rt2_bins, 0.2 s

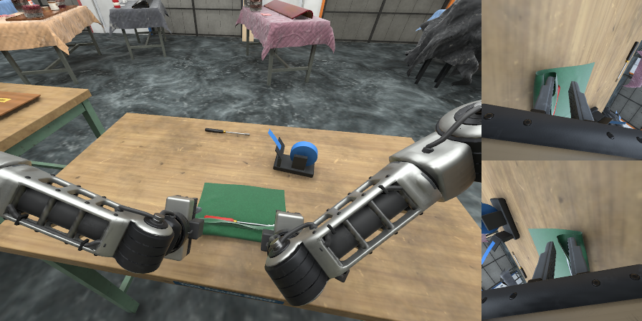R 362 -80 882, 66 -9 -74, -74 9 -67, 21. L 387 126 885, 66 -8 -74, 74 -10 67, 24. Base. Camera 123 4 1320, 73 3 -68, 5 -100 0

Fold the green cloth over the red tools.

0 126 129 127 128 128 128 212 127 128 126 128 128 128 208 128 128 128
